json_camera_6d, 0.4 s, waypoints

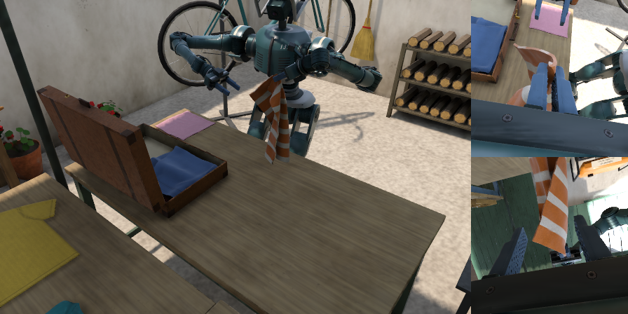R -14 -293 1673, 73 60 -33, 65 -44 63, 59. L 164 -307 1486, -63 16 76, 65 -44 62, 7. Base. Camera 1013, -2 -83 -56
{"right": {"position": [-0.014, -0.293, 1.673], "rotation": [-0.228, 0.672, 0.705, 0.646, -0.437, 0.626], "gripper": 0.059}, "left": {"position": [0.164, -0.307, 1.486], "rotation": [-0.433, -0.885, -0.171, 0.649, -0.438, 0.622], "gripper": 0.007}, "base": [0.000, 0.000, 0.000]}

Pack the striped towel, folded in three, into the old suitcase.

{"right": {"position": [-0.020, -0.305, 1.648], "rotation": [-0.295, 0.660, 0.691, 0.578, -0.453, 0.679], "gripper": 0.056}, "left": {"position": [0.164, -0.307, 1.486], "rotation": [-0.433, -0.885, -0.172, 0.649, -0.438, 0.622], "gripper": 0.007}, "base": [0.000, 0.000, 0.000]}
